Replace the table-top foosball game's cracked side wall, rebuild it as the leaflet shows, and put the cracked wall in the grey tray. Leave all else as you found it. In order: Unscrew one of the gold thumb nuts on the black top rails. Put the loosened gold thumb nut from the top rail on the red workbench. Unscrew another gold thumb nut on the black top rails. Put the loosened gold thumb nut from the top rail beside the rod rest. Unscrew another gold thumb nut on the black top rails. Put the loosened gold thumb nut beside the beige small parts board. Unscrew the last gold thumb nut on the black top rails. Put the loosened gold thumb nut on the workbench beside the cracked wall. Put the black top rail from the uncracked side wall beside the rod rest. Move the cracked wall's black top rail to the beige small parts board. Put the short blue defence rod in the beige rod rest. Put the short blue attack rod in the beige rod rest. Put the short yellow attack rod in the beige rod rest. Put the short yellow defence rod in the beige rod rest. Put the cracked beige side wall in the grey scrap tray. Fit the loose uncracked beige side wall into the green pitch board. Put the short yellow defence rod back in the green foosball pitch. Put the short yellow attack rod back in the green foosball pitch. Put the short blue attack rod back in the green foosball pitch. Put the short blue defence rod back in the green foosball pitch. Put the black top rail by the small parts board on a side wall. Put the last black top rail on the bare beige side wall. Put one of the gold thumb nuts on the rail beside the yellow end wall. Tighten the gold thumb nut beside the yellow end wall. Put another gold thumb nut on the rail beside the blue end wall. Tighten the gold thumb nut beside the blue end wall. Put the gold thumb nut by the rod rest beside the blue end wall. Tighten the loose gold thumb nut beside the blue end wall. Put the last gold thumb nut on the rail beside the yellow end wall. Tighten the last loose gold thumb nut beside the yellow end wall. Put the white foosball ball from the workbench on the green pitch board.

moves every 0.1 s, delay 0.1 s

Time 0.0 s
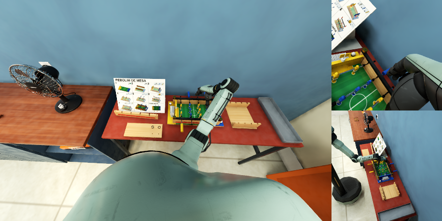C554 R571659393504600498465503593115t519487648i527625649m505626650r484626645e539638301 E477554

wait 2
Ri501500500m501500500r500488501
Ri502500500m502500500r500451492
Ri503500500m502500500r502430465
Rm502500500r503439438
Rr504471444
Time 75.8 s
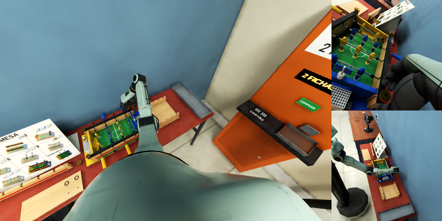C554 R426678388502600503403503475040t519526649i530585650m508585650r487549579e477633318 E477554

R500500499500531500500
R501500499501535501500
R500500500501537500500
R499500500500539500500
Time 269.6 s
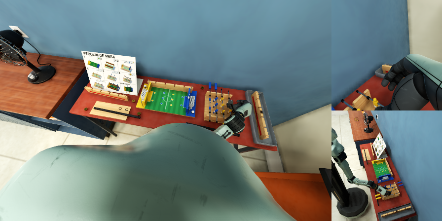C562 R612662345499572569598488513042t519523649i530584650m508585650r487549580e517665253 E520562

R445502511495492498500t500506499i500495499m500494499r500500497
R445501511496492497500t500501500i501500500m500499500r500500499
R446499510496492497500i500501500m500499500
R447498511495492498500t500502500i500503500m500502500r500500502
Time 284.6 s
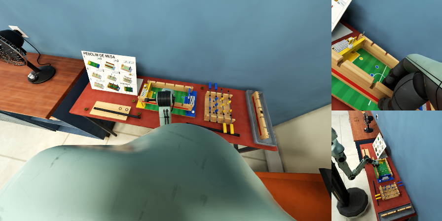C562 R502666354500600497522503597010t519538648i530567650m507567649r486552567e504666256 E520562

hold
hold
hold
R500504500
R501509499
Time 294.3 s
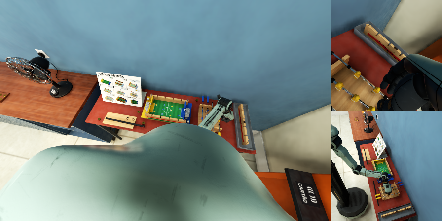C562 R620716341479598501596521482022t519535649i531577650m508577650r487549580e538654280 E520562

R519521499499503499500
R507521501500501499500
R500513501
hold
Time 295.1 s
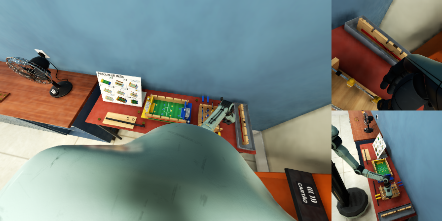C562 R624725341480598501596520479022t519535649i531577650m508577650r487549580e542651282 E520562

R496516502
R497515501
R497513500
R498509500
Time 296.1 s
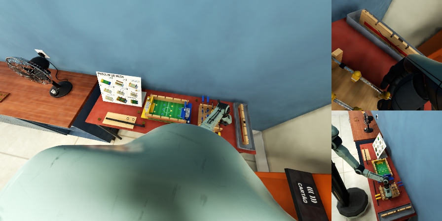C562 R623733342480598501596520478021t519536649i531576650m508576650r487549580e543651284 E520562

Rt500505500i500496500m500495500
Rt500504500i500496500m500495500
Rt500504500i500496500
Rt500499500i500495500m500495500
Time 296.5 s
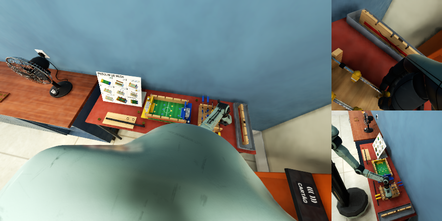C562 R623733342480598501596520478010t519542649i531571650m508571650r487549580e543651284 E520562

Rt500503499i500499499m500498499
Rt501510497i499496499m500496498r500500497
Rt502518494i498494497m499493496r500500496
Rt502519493i498492497m499492496
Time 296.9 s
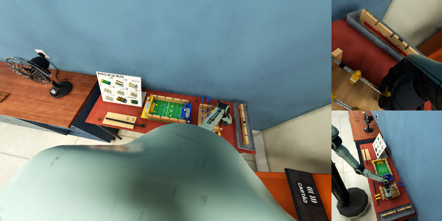C562 R623733342480598501596520478009t519542649i531570650m508569650r487549579e543651284 E520562

Rt502518494i498491497m499491496r500500496
hold
Rr500500497
Rr500501497
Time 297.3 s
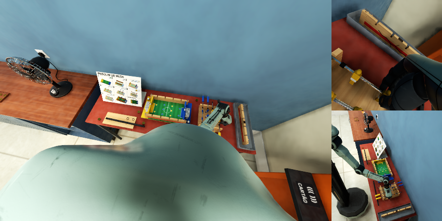C562 R623733342480598501596520478006t519544648i530570650m508569650r487549574e543651284 E520562

R500499500
R499495500r500501497
R499490500
R500485500r500501497
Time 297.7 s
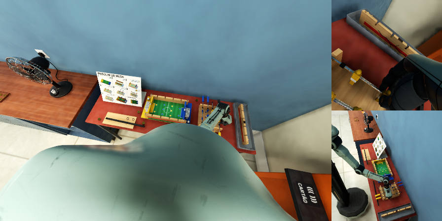C562 R622732341480598501596520478006t519544648i530570650m508569650r487550570e542651283 E520562

R500481500
R500481500
R500485500r499501499
R499492500
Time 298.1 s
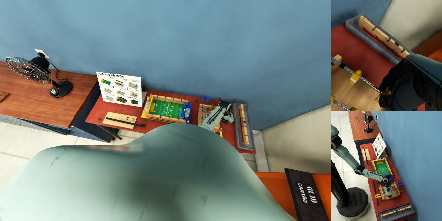C562 R623725342480598501596520478006t519544648i530570650m508569650r487551568e541652282 E520562

hold
R500500500
hold
hold
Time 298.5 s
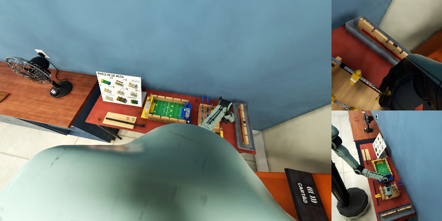C562 R622723342480598501596520478006t519544648i530570650m508569650r486551568e541652282 E520562

hold
R494491499
R487480499
R478471501
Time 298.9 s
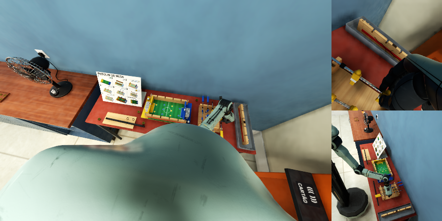C562 R620719341480598501596520478006t519544648i530570650m508569650r486551568e538654280 E520562

R470466503
R462468505
R455474508t501516495
R451482510500499501500
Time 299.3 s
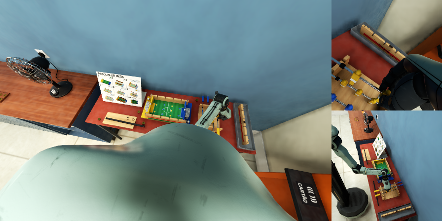C562 R604705343481598502596519478006t519544648i530570650m508569650r486551568e530658277 E520562

R449488511
R448493512500499501500
R448496513
R449498513500499501500
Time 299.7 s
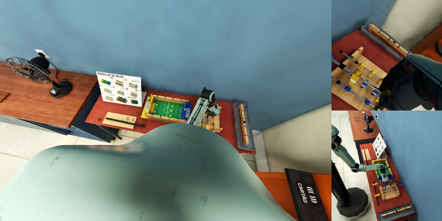C562 R581702349481598502596519480006t519544648i530570650m508569650r486551568e520660275 E520562

R448500512
R447501512500500501500
R447501512
R447501512
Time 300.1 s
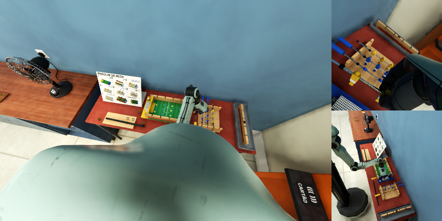C562 R558702354481598502596519480006t519544648i530570650m508569650r486551568e513662274 E520562

R448503514501499501500
R449505514
R448505514500499501500
R447506514500499501500
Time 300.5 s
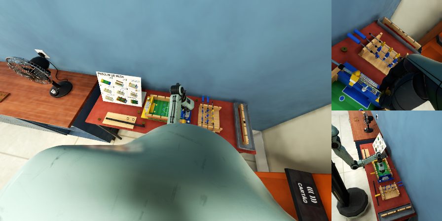C562 R535703360481598503596519481006t519544648i530570650m508569650r486551568e507661276 E520562

R446508513500499501500
R447508512
R448507510501499502500
R449508509
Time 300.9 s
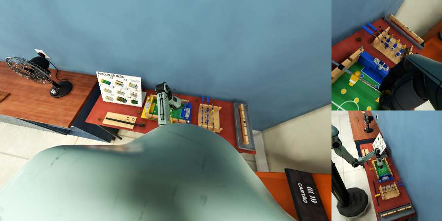C562 R512707364480598503596520482006t519544648i530570650m508569650r486551568e500660280 E520562

R448509509500500501500
R448509510500501501500
R448509510500502501500
R449508509500502500500
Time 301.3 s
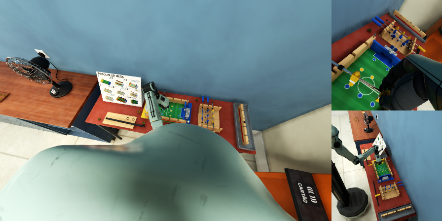C562 R492711368480598503596520481006t519544648i530570650m508569650r486551568e494657285 E520562

R453508507500502500500
R468515504
R486523501
R497524500
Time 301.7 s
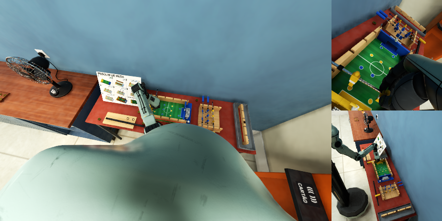C562 R475719371481598503596519479006t519544648i530569650m508569650r486551568e485652293 E520562

R500520500501500501500
R501511500
hold
hold
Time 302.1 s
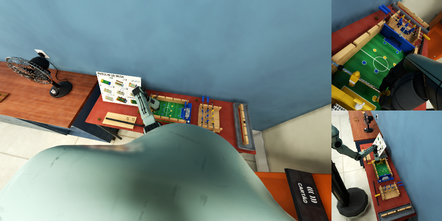C562 R474724371480598504596520479006t519544648i530569650m508569650r486551568e484652293 E520562

R500502499501503500500
R501505498501505500500
R501508498501503500500
R500510499
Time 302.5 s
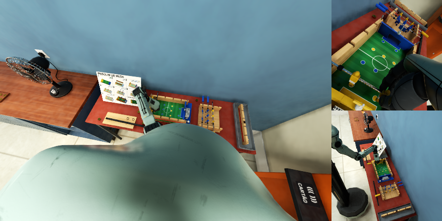C562 R474726370481598506595520475006t519544648i530569650m508569650r486551568e484652293 E520562

R499510500
R500509500t501512496i499493497m500493497
Rt500504499i500498499m500498499
R501502500500501500500t500499500i500501500m500501500
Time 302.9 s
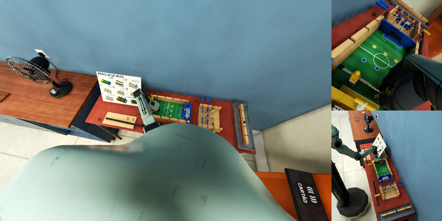C562 R474730370481598506595520475007t519544648i531570650m508569650r486551568e484651293 E520562

hold
R500500499500500500500t500499500i500501500m500501500
Ri500501500
Rt500497500i500503500m500503500
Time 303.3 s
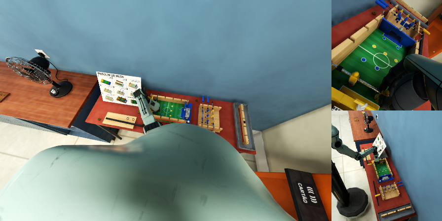C562 R474731370481598506594520474010t519542649i531571650m508571650r486551568e484651293 E520562

Rt500493500i500506500m500506500r500499503
Ri500505500r500499506
Rr501499506
R500498500r501499507
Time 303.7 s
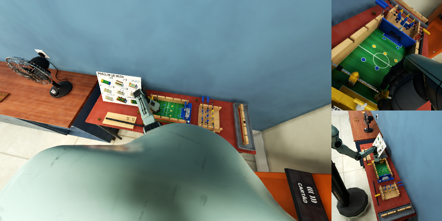C562 R474731370481598506594520474022t519536649i531577650m508576650r486550572e484651293 E520562

R501491500r500499506
R503483499r500498505
R505475498r500499503
R508470497
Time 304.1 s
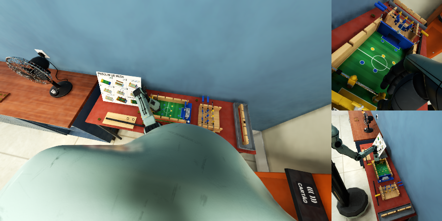C562 R476723370481598507594520474023t519535649i531577650m508577650r486548579e485653291 E520562

R521470494
R537474492499499500500
R548486490
R553497489
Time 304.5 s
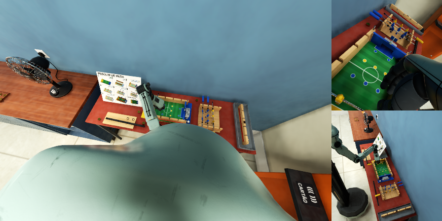C562 R487713367480598506595521475023t519535649i531577650m508577650r487548580e490656287 E520562

R555502487
R554501488499499499500
R553500489
R552501490
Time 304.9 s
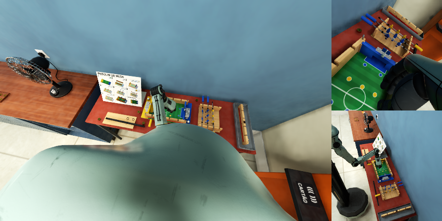C562 R513713361480598505595521476023t519535649i531577650m508577650r487548580e501661278 E520562

R552501489
R553499489499500500500
R553499489
R553500489500499499500
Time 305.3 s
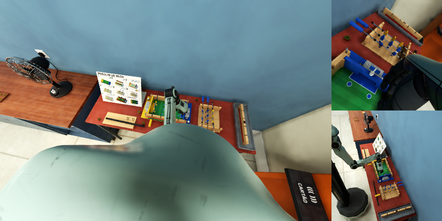C562 R537713357479598504595521476023t519535649i531577650m508577650r487548580e507662273 E520562

R554501488
R554501487
R554500487499500499500
R554499487
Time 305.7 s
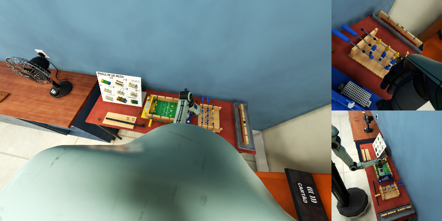C562 R561713351479598503595521477023t519535649i531577650m508577650r487548580e513662272 E520562

R554499487
R553499487500499499500
R553499489
R554500490
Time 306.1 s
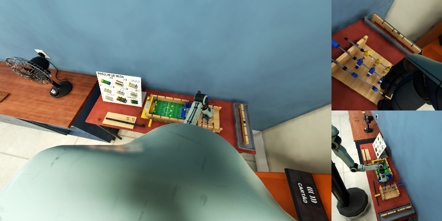C562 R584712346479598502595521478023t519535649i531577650m508577650r487548580e521661273 E520562

R555501489499500499500
R553504489
R545513490
R534522492
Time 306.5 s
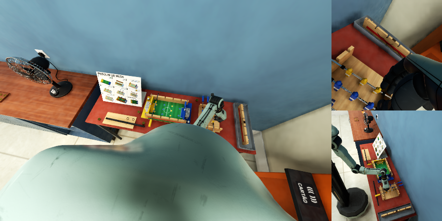C562 R607715341478598501595521478023t519535649i531577650m508577650r487548580e531658276 E520562

R518526495
R504523499
R498514500
R498505501500499499500
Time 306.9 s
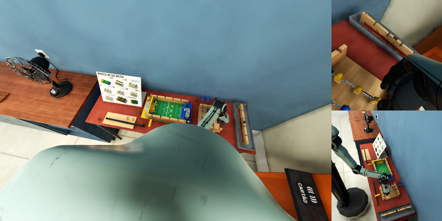C562 R611724339479598501595521478023t519535649i531577650m508577650r487548580e533657277 E520562

hold
R500500500
R500501500
R499506502500499500500
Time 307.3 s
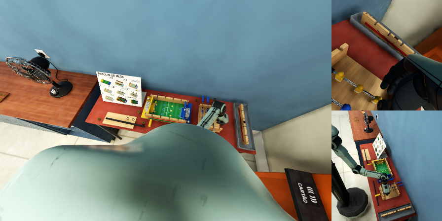C562 R611725340479598501596520479023t519535649i531577650m508577650r487548580e533657277 E520562

R497511505500497500500
R497514504
R497515502
R498512501
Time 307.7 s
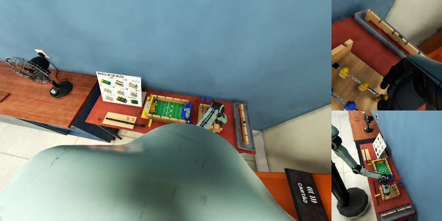C562 R610731341479598500596521481023t519535649i531577650m508577650r487548580e533657278 E520562

R498508500
R499504500
hold
hold
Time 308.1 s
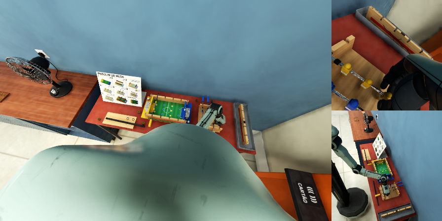C562 R610733341479598501596520481023t519535649i531577650m508577650r487548580e533657278 E520562

Rt501502500i500498500m500498500
Rt501505500i500495500m500495500
Rm500495500
Rt500504500i500495500m500495500
Rt500504500i500495500m500495500
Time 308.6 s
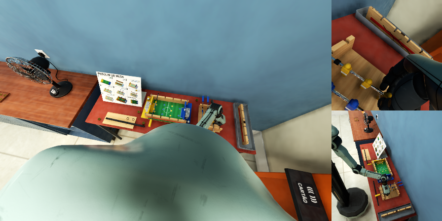C562 R610733341479598500596520481013t520540649i531572650m508572650r487548580e533657278 E520562

Rt500504500i500495500m500495500
Rt500499500i500494500m500497500
Ri500494500m500500499
Rt500505498i500498499m500497498
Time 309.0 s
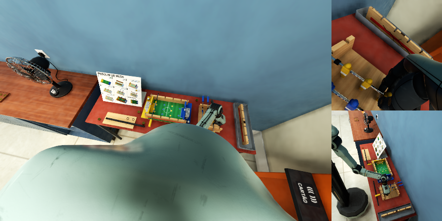C562 R610733341479598500596520481010t520539649i531566651m508569651r487548580e533657278 E520562

Rt501513496i499497498m500494497r500500497
Rt501514496r500500496
Rt501514496i499496498m499493497
Ri499494498m499492497r500500497
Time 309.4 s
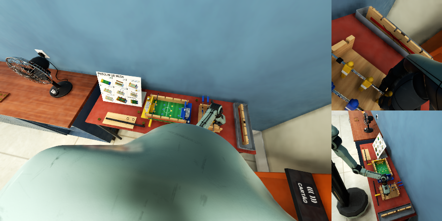C562 R610733341479598500596520481006t520543648i531567650m508569650r487549577e533657278 E520562

Rt501514496i498493497m499491496r500500497
R499495500t502516495i498492497m500490496r500500497
R499489499t502518494m500489495r500501497
R500484499r500501497
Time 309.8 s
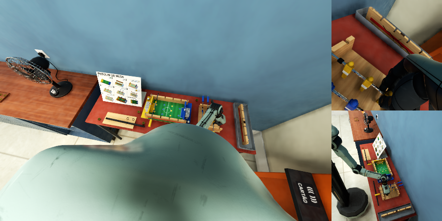C562 R609731341479598500596520481005t520543648i531566650m509568650r487549573e532657277 E520562

R500482500t501512496i499495498m499493497r500501497
R500483501t501514496i499494498r500501497
R500486500t501516495i498493497m499493497r500501497
R500491500t501517494i498491497m499492496r500501498
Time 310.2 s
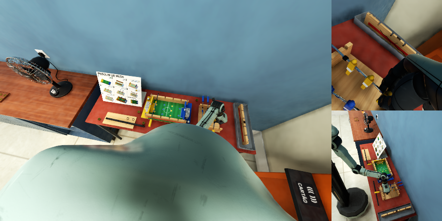C562 R610724341479598501596520481005t521543648i531567650m508567649r487550569e532657277 E520562

Rt501518494m499491496r500502499
hold
hold
R500489500
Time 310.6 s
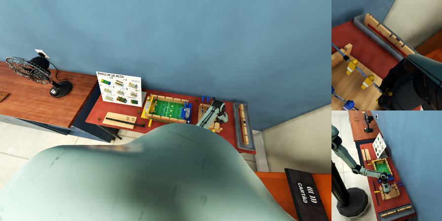C562 R609723341479598500596520481005t521543648i530567650m508567649r487552568e532657277 E520562

R499476500
R497463501
R491455502
R478457504500499499500
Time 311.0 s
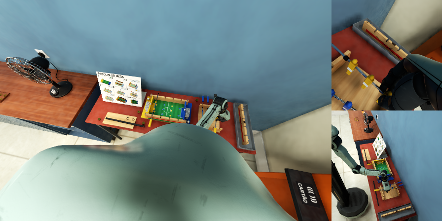C562 R608708341480598501596520481005t521543648i530567650m508567649r487552568e531658276 E520562

R464466506
R453481508499498498500t500518494
R447492510499497497500
R445499511499498498500
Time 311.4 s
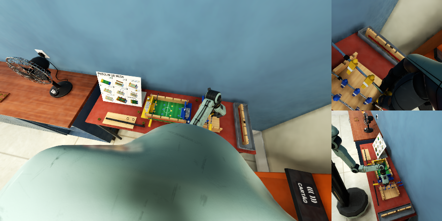C562 R592698344483599500597517484005t521543648i530567650m508567649r487552568e525660275 E520562

R446500512500498498500
R446500512500498498500
R445500511500498498500
R446500511500497498500
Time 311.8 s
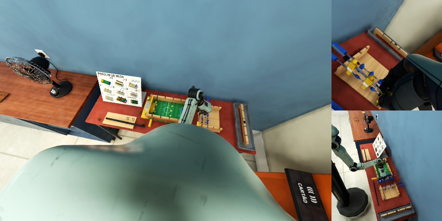C562 R565698350489599500598511487005t520543648i530567650m508567649r487552568e513663271 E520562

R446500511500497498500
R446500512500498498500t499517494
R445501512500498499500
R446501511499498499500
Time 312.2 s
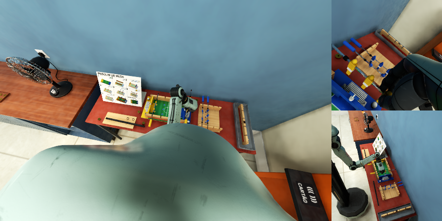C562 R542698355493600500599507490005t520543648i530567650m508567649r487552568e506663271 E520562

R447501510499498498500
R448505510500497498500
R451513510500497498500
R464527508
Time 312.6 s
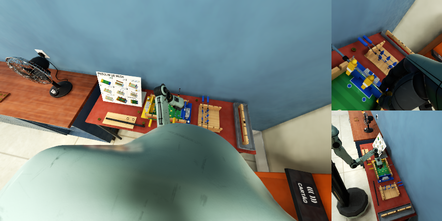C562 R520700359497600499600503494005t520543648i530567650m508567649r487552568e500662274 E520562

R479540505
R491543502
R498538501
R500531500
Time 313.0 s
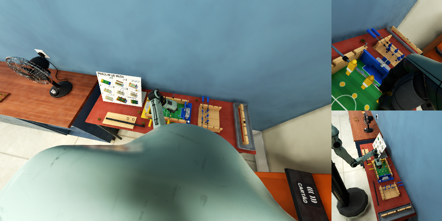C562 R514718361497600498600503494005t520543648i530567650m508567649r487552568e498661275 E520562

R500523499501500500500
R500512499
hold
R500500500
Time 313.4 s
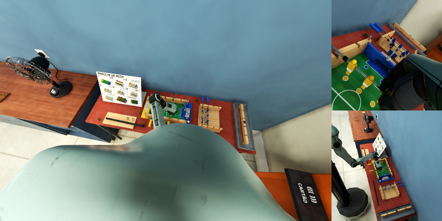C562 R514724361497600499600503494005t520543648i530567650m508567649r487552568e499662275 E520562

hold
R500501500
R500504501500501500500
R500507501
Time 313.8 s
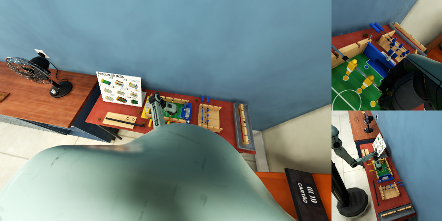C562 R514725361497600499600503494005t520543648i530567650m508567649r487552568e498662275 E520562

R500509501500501500500
R500509500
R499508500
R499507500t499513496i499493497m500493497
